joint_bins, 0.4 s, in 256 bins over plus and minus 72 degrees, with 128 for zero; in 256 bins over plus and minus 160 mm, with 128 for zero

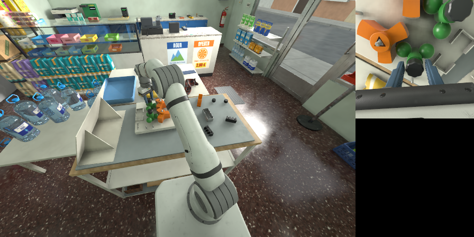R joints -19 47 66 0 67 160, 699 216 128, 0 -1 -100, -63 78 -1, 41. Torso joints 509. Base. Camera 1 136 678, 66 -12 -74, -18 -98 0

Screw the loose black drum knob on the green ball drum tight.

128 128 127 128 129 38 94 128 128 128 128
